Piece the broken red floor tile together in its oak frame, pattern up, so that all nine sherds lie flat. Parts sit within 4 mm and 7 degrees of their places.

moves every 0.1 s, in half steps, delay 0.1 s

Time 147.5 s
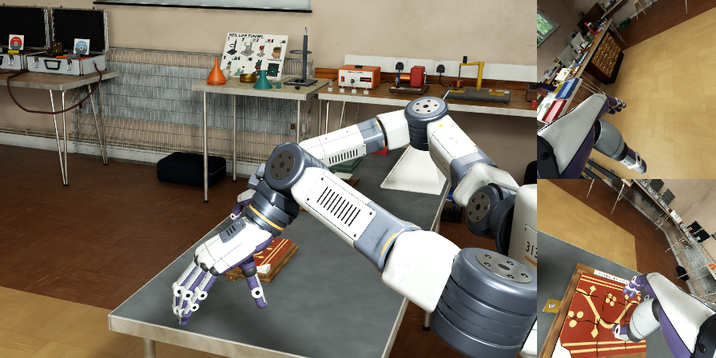C518 R491656626501600502425500566058t515510624i524584625m507583625r490541566l479539560e589585617 L485620466500600500596500528096t515512623i521394624m504394625r487393622l472396602e559586408

R500494500
R500486500
R505474496t500497500i500503500m499503500
R517460483
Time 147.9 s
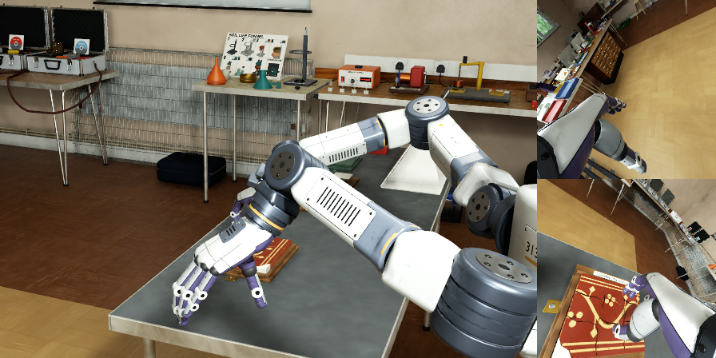C518 R491653626501600502425500566059t515510624i524584625m507584625r490541566l479539560e590584616 L485620466500600500596500528096t515512623i521394624m504394625r487393622l472396602e559586408

R532448469t500493500i500507500m500508500
R545444458m500506500
R553446454t501491500i500509500m500509500
R554448453i500506500
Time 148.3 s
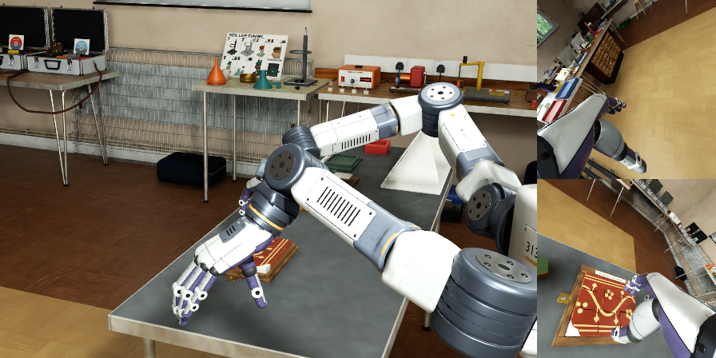C518 R499643618501600502425499566075t515502625i524592626m506592625r490541566l479539560e598574614 L485620466500600500596500528096t515512623i521394624m504394625r487393622l472396602e559586408

R553448450t500491500i500509500m500509500
R555446448
R552448451t500493499i500506500m500508500
R549454456i500504499
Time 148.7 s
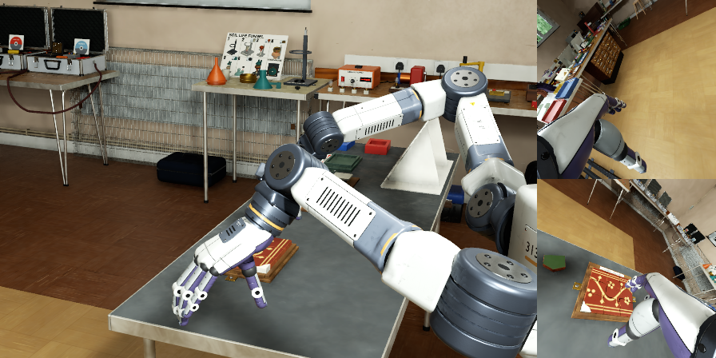C518 R510632608501600502425499566095t515492624i524602625m506602625r490541566l479539560e608566610 L485620466500600500596500528096t515512623i521394624m504394625r487393622l472396602e559586408

R540462462t500496499i500503499m500505500e538472481
R529474474t500497499m500502500
R516484484i500503499
hold
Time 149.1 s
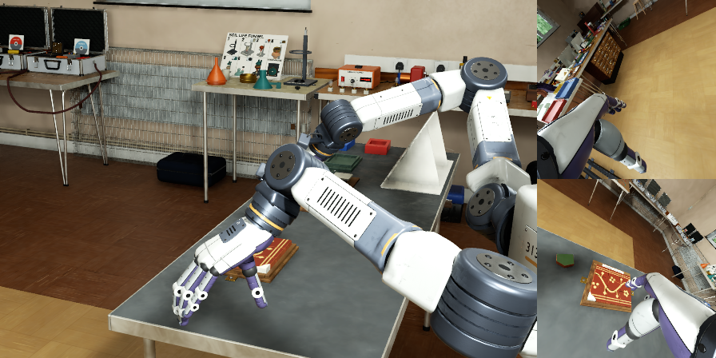C518 R516626602501600502425499566096t515488623i524604625m506606625r490541566l479539560e614562607 L485620466500600500596500528096t515512623i521394624m504394625r487393622l472396602e559587408

hold
hold
hold
hold
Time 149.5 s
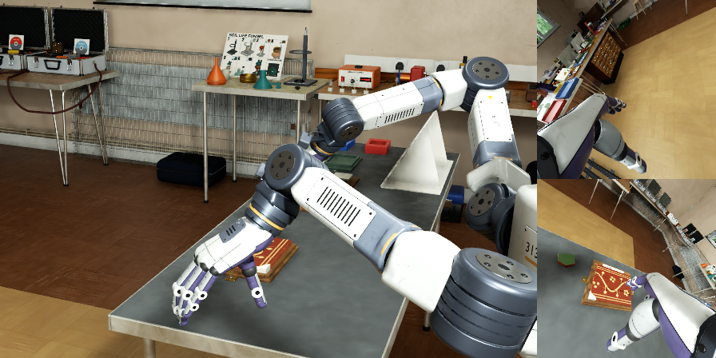C518 R516626602501600502425500566096t515488623i524606624m506606625r490541566l479539560e614562607 L485620466500600500596500528096t515512623i521394624m504394625r487393622l472396602e559586408

hold
hold
hold
hold
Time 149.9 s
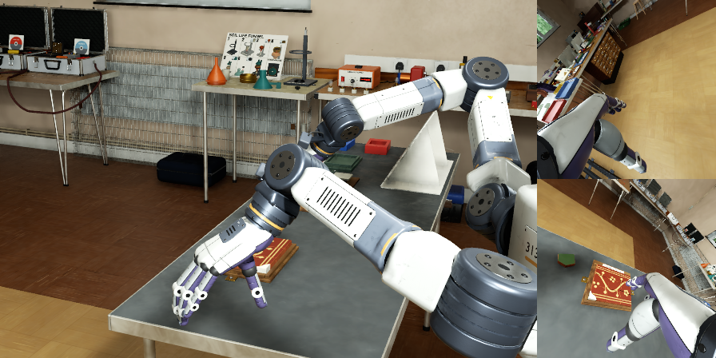C518 R516626602501600502425500566096t515488623i524606624m506606625r490541566l479539560e614562607 L485620466500600500596500528096t515512623i521394624m504394625r487393622l472396602e559586408

hold
hold
hold
hold
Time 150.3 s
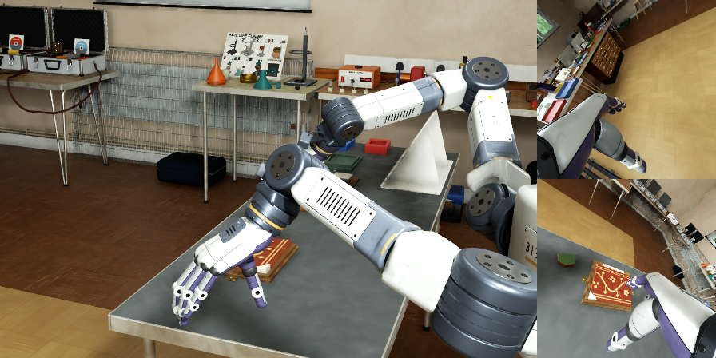C518 R516626602501600502425500566096t515488623i524606624m506606625r490541566l479539560e614562607 L485620466500600500596500528096t515512623i521394624m504394625r487393622l472396602e559586408

done
